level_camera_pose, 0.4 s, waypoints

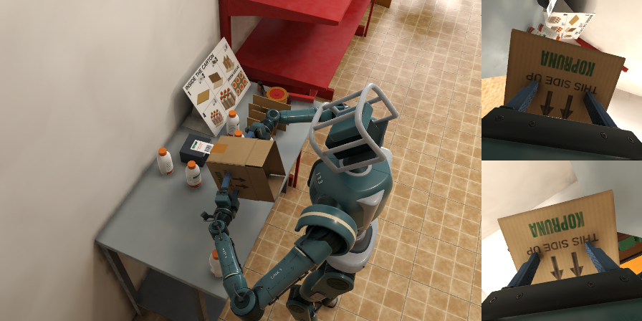R 12 1330 1115, -51 5 -86, 26 96 -9, 88. L -49 1331 958, 20 4 98, -26 -96 10, 88. Base. Camera 2432, -1 78 63, 100 1 0
R503833529449505414526596491088 L488833490520504598474404510088 B500500500

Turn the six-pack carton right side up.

R503834528441515421547586482088 L489834490510515598453414518088
